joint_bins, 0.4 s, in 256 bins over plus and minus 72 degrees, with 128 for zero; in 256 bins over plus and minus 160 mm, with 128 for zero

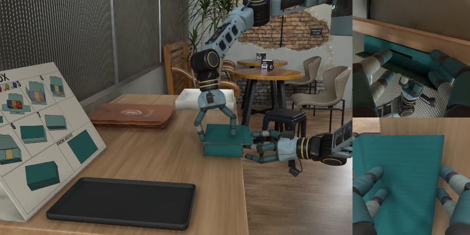R joints 79 -6 -124 52 119 -57 48, 450 57 50, -20 15 -97, 98 4 -19, 75, tips 19 -46 131, 19 46 131, -19 46 131, -19 -45 131. L joints 5 37 -84 88 -97 -56 51, 342 62 19, 89 -43 -14, 40 90 -19, 52, tips 18 34 131, 19 -35 131, -19 -35 131, -19 35 131. Torso joints 822. Base. Camera 430 1025 354, 14 -96 -25, -99 -15 -1

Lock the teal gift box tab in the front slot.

128 128 128 128 128 128 128 138 128 128 128 128 128 128 128 128 128 128 127 128 122 120 134 128 143 119 104 119 128 128 128 128 128 128 128 128 128 128 128 128 129 128 128 128
